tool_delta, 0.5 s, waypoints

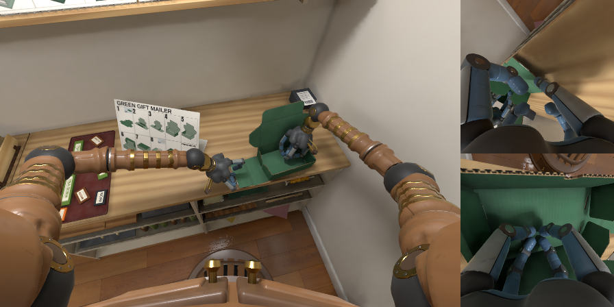R 301 898 567, -29 94 -18, -87 -18 47, 17, tips 0 -18 179, 18 0 178, 0 19 178, -18 0 178. L 16 886 450, 54 82 19, -78 57 -27, 18, tips 0 3 180, 34 0 132, 0 -34 132, -34 0 132. Base. Head 1 57. Camera 922, 0 84 54, 100 0 0

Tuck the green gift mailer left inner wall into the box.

R499498517500501500511t500489505i500500500m500500500r463499511 L500497503501500500482t500488493i500500500m500500500r500500500 B500500500
